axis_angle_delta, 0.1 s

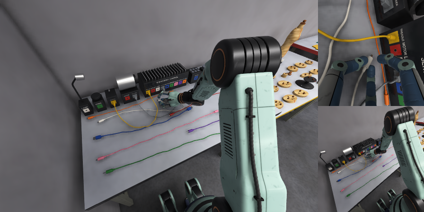R 568 -37 26, 68 48 -55, 73 -54 42, 17, tips 0 -15 147, 20 11 147, -10 6 147. Base. Camera 54 181 593, 62 -24 -75, -37 -93 0

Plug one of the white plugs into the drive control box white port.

position: -0.2 0.0 0.1; rotation: 0.01 0.01 -1.00 6.5; gripper: 0.3; thumb: 0.0 0.4 -0.1; index: 0.0 0.0 0.0; middle: 0.3 -0.5 -0.2
